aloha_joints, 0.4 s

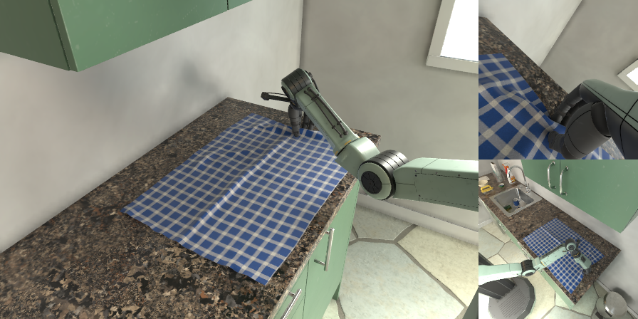R joints -67 57 60 -32 -93 49, 468 673 17, 4 1 -100, 98 17 4, 18, tips 20 43 146, 27 77 149, 5 82 148, -16 82 145. Torso joints 503. Camera -571 223 681, 68 46 -57, 54 -84 -3
[-1.177, 0.999, 1.047, -0.561, -1.624, 0.850, 0.15, 0.020, 0.043, 0.146, 0.027, 0.077, 0.149, 0.005, 0.082, 0.148, -0.016, 0.082, 0.145, 0.503]

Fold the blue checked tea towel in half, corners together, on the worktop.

[-1.187, 0.989, 1.064, -0.573, -1.631, 0.852, 0.28, 0.019, 0.029, 0.149, 0.027, 0.081, 0.150, 0.005, 0.081, 0.150, -0.016, 0.082, 0.145, 0.503]
